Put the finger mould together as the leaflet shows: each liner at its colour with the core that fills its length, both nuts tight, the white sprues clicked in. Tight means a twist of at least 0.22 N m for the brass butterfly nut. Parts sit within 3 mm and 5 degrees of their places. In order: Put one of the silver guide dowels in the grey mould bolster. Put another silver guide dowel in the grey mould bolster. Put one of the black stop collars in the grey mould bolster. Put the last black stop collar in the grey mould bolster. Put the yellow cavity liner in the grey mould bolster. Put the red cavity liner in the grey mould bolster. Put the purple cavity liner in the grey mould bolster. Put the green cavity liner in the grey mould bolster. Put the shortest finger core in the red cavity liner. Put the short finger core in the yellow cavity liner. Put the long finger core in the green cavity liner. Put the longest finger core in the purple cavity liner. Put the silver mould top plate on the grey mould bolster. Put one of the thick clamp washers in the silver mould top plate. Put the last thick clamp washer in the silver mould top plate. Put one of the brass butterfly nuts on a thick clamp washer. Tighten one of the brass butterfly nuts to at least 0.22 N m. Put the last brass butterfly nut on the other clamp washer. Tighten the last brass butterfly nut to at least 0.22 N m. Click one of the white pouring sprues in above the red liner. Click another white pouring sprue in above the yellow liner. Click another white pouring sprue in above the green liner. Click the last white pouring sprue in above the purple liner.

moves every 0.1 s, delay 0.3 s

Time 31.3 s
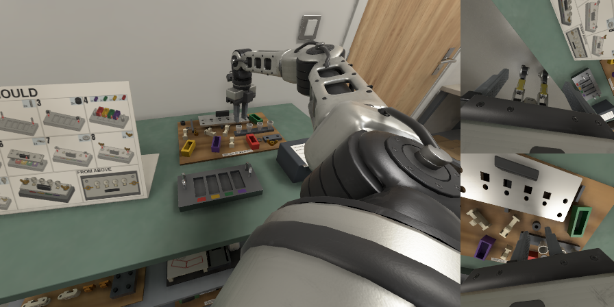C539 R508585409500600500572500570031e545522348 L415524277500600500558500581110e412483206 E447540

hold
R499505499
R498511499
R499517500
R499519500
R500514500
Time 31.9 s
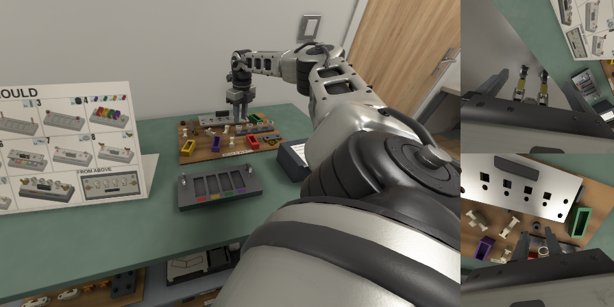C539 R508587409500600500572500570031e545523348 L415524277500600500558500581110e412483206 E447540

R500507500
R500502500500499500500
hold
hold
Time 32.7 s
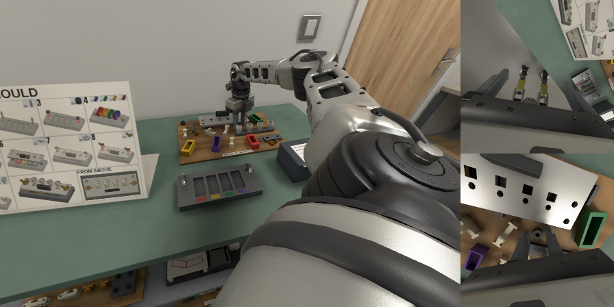C539 R507594409500600500571500570030e544525348 L415524277500600500558500581110e412483206 E447540

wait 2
R500492500
R499482500
R498473497
R496469493
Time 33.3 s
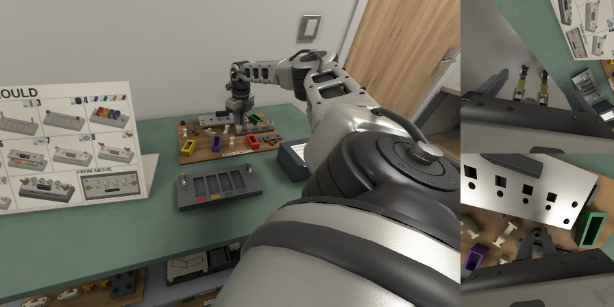C539 R507593409500600500571500570018e544525348 L415524277500600500558500581110e412483206 E447540

R492473483
R487480472
R483486463
R479492456
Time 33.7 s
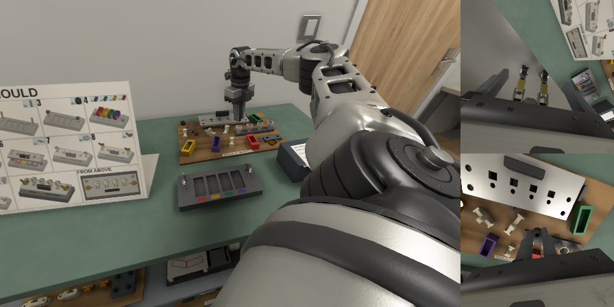C539 R506581407500600500571500570018e546522347 L415524277500600500558500581110e412483206 E447540

R477497451e514500495
R477501450e508498497
R477503450
R478503451
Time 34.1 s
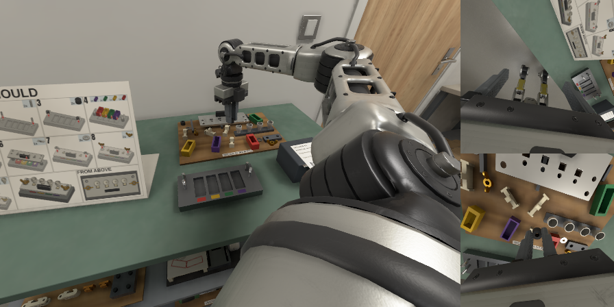C539 R498576389500600501571499570018e555521345 L415524277500600500558500581110e412483206 E447540

R477500452
R475499451499499500500
R475499450
R476499450
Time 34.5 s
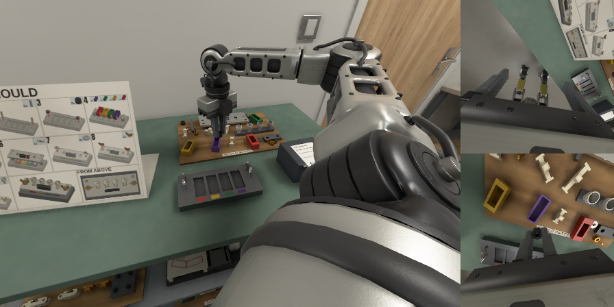C539 R489577367500600501571499570018e557521344 L415524277500600500558500581110e412483206 E447540

R475500450e477488505
R474502450e472485505
R477504455e469486503
R482505463
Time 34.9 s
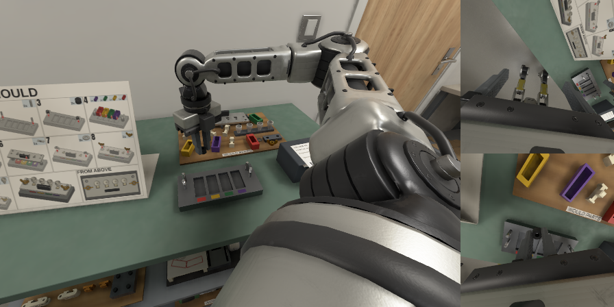C539 R478576345500600501570499571018e551518346 L415524277500600500558500581110e412483206 E447540

R489505477
R495504490
hold
R500501500
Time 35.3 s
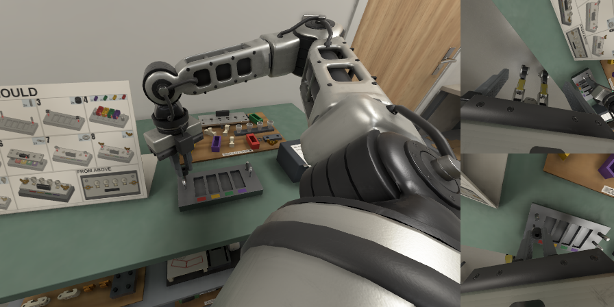C539 R469578326500600500570500571018e537512347 L415524277500600500558500581110e412483206 E447540

hold
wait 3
R500502500
R500504500
R500505500
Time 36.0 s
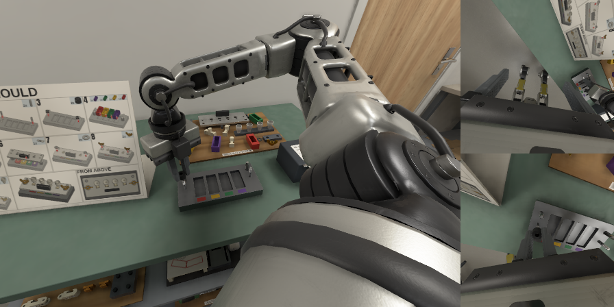C539 R469578325500600500570500571018e537512347 L415524277500600500558500581110e412483206 E447540

R500505500
R500505499
R500504499
hold
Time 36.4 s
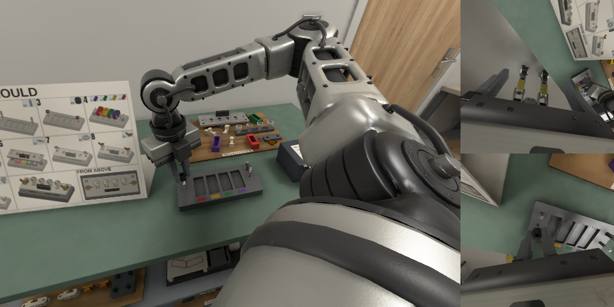C539 R469580326500600500570500571018e536512347 L415524277500600500558500581110e412483206 E447540

hold
hold
R499505500
R499510500
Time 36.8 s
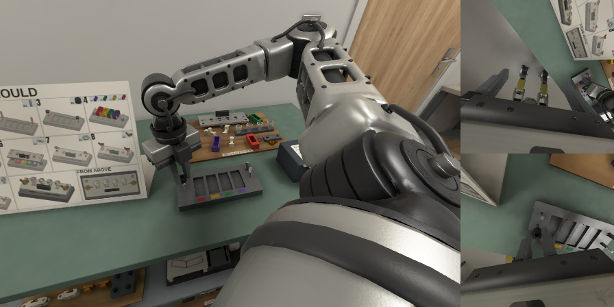C539 R469581325500600500570500571018e536513347 L415524277500600500558500581110e412483206 E447540

R499514500
R499515500
R499515500
R499510500
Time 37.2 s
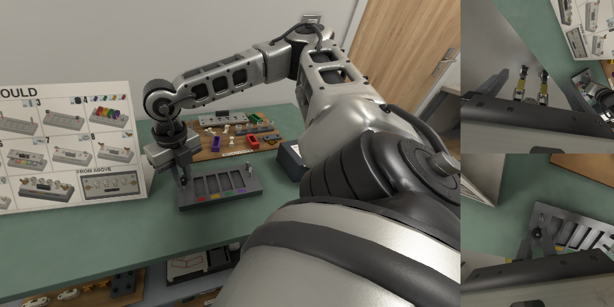C539 R469584325500600500570500571018e536514348 L415524277500600500558500581110e412483206 E447540

hold
hold
hold
R499500500500500500515
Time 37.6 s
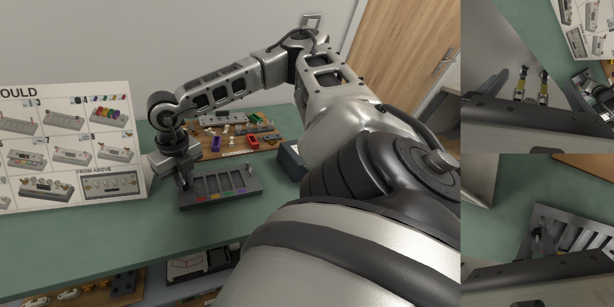C539 R469589325500600500570500571018e535516348 L415524277500600500558500581110e412483206 E447540

R499500500500500500510
hold
hold
hold
hold
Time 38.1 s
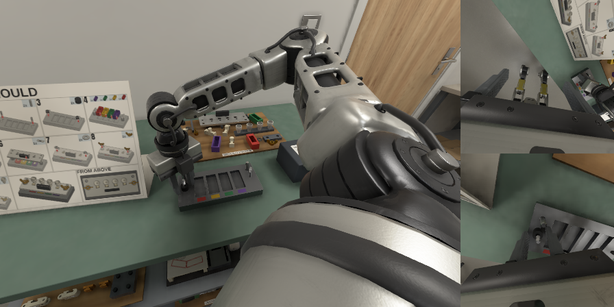C539 R469589325500600500570500571029e535516348 L415524277500600500558500581110e412483206 E447540

R501492500
R501483500
R500477500
R499475503
R497481517501499501500
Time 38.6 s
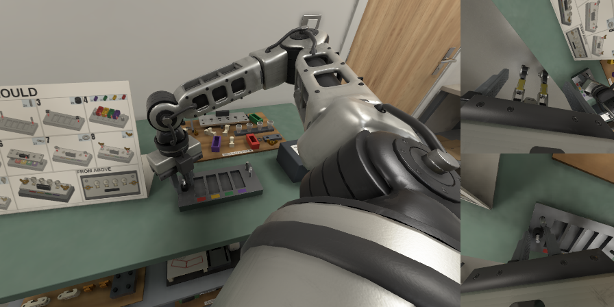C539 R469587325500600500570500571028e536515348 L415524277500600500558500581110e412483206 E447540

R494488532503498503506e509497499
R490494544505497505500e508498499
R487497550507496507496
R487499551507496508500
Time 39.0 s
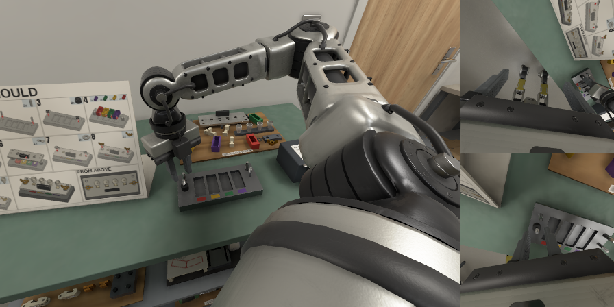C539 R468578330499600501570500572029e538513347 L415524277500600500558500581110e412483206 E447540

R488500552507496508500
R488499553508496508500
R487499553508496508500
R486500553507495509500
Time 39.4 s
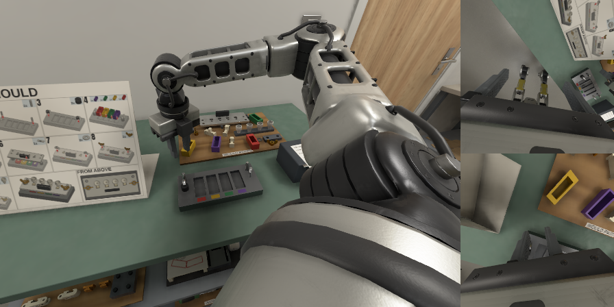C539 R463577349490599509566500575030e540514347 L415524277500600500558500581110e412483206 E447540

R486501552507495509500
R486498553507496509500e489502502
R485496553507496509500
R484499554507495509500
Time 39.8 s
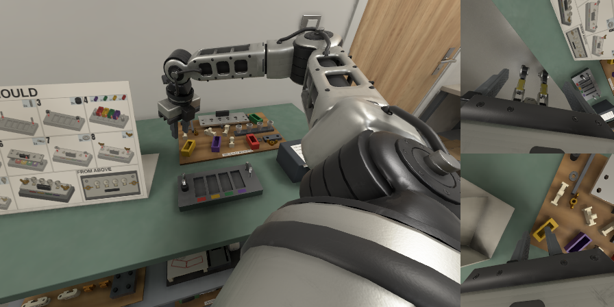C539 R457576372477596517561500579030e540517348 L415524277500600500558500581110e412483206 E447540

R485504553507495509500
R487508549506496509500
R491512542505497508500
R494518530504498505500
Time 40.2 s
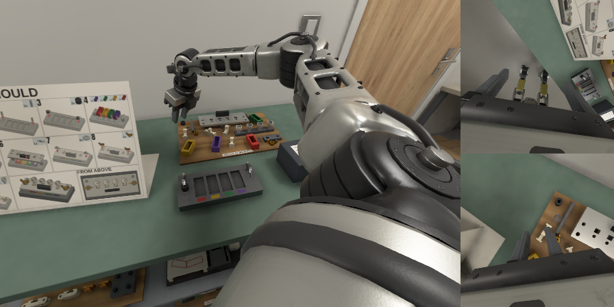C539 R450576399461589525554500584030e531520349 L415524277500600500558500581110e412483206 E447540

R495522519
R497517509501500501500
R499509503
R500504501
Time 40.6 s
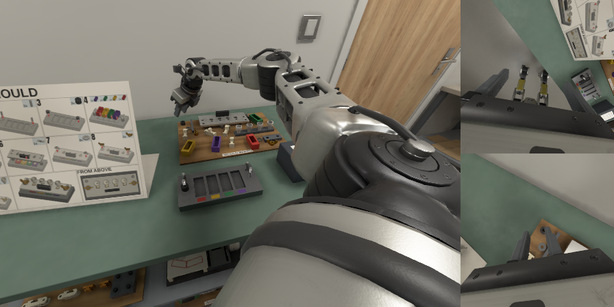C539 R446581414453584528551500586030e524526349 L415524277500600500558500581110e412483206 E447540

hold
hold
hold
hold
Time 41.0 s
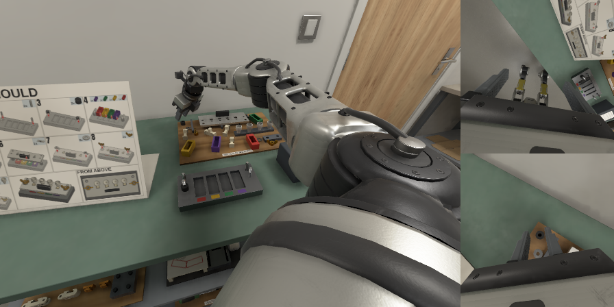C539 R445586416452583528551500586030e520529348 L415524277500600500558500581110e412483206 E447540

R500504501
R499509503
R499513502
R499515501500500501500
R499512500
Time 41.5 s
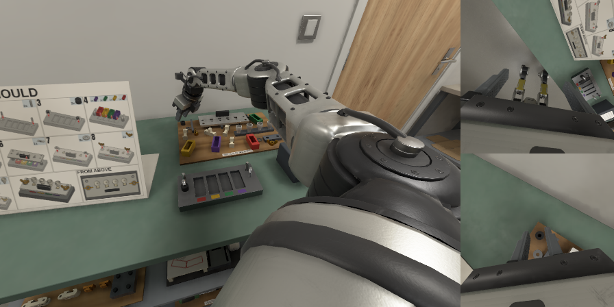C539 R445587417452583528551500586030e520530348 L415524277500600500558500581110e412483206 E447540

R499507501
hold
hold
hold
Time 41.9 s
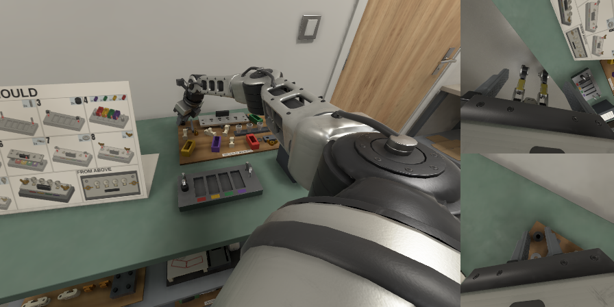C539 R445593417451583528551500586030e518533348 L415524277500600500558500581110e412483206 E447540

R500500500501500500478
hold
hold
hold
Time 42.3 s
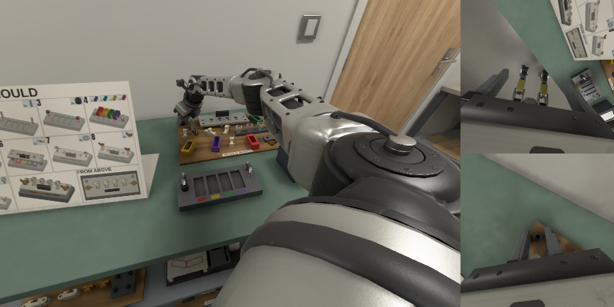C539 R445593417451582529551500586028e517534348 L415524277500600500558500581110e412483206 E447540

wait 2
R500492500
R501483498
R505475493499498500500
R508473487499495500500
R512476482500489500500
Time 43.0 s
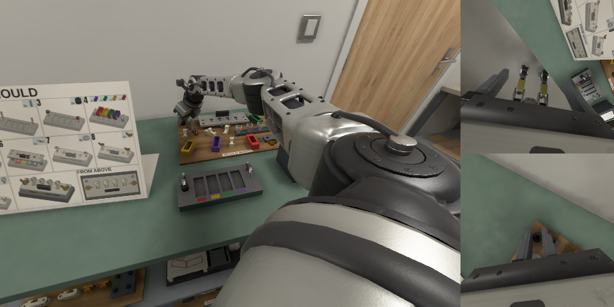C539 R445592417451582529551500586018e518533348 L415524277500600500558500581110e412483206 E447540

R515482478500484500500
R517486475500482500500
R518490474499481500500
R519494474499481500500
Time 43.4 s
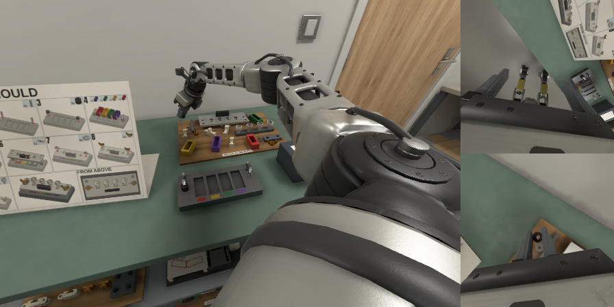C539 R448581412449582525543500590018e528527349 L415524277500600500558500581110e412483206 E447540

R520498475500481500500
R520499475500481500500
R521499475499481500500
R521500475499481500500
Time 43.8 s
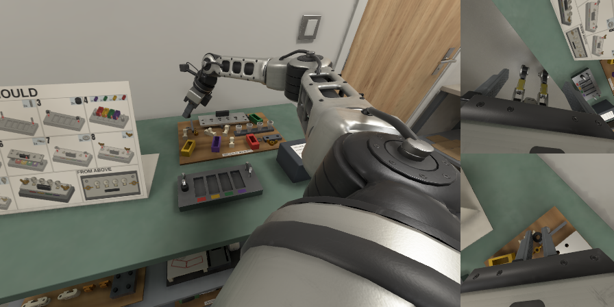C539 R458576400444582508513499599018e544527348 L415524277500600500558500581110e412483206 E447540

R520501475499481500500
R520500475500481500500
R520500475500482500500
R520501474499482500500
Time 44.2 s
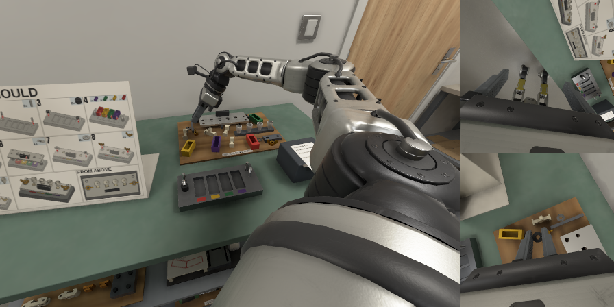C539 R467576389444582492485500599018e553528346 L415524277500600500558500581110e412483206 E447540

R519501474499481499500
R519501475500481499500
R520501475500482500500
R521501475500482500500
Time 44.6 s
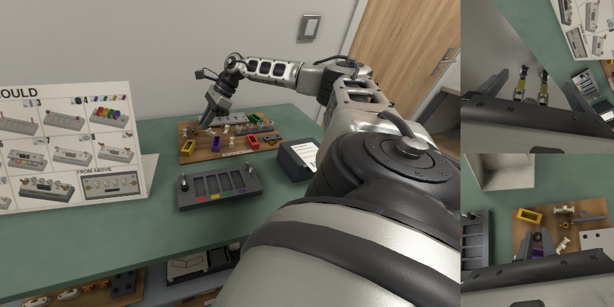C539 R476576378449582476457500590018e560528344 L415524277500600500558500581110e412483206 E447540

R522501475499481500500
R521500475499481500500
R520499474500482500500
R521499475500482499500
